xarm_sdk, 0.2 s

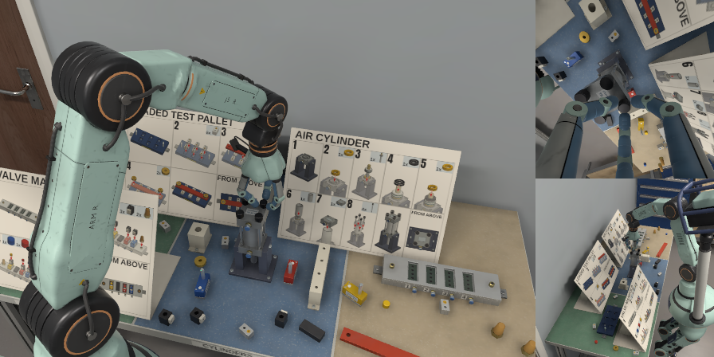R 387 -217 220, -1 0 -100, 50 -86 0, 22, tips 0 -19 146, 17 10 147, -16 9 147. Base. Camera -355 -417 979, 72 18 -67, 25 -97 0
arm.set_servo_cartesian([386.7, -217.0, 220.2, -179.9, 0.4, 30.1])
arm.set_gripper_position(132)
arm.move_thumb(0.0, -19.0, 146.2)
arm.move_index(16.7, 9.8, 146.6)
arm.move_middle(-16.2, 9.5, 146.7)
base.move(0.0, 0.0, 0.0)

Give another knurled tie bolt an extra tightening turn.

arm.set_servo_cartesian([386.0, -216.7, 216.8, -179.9, 0.4, 30.1])
arm.set_gripper_position(133)
arm.move_thumb(0.0, -18.5, 146.3)
arm.move_index(16.7, 9.9, 146.6)
arm.move_middle(-16.0, 9.4, 146.3)
base.move(0.1, 0.0, 0.0)
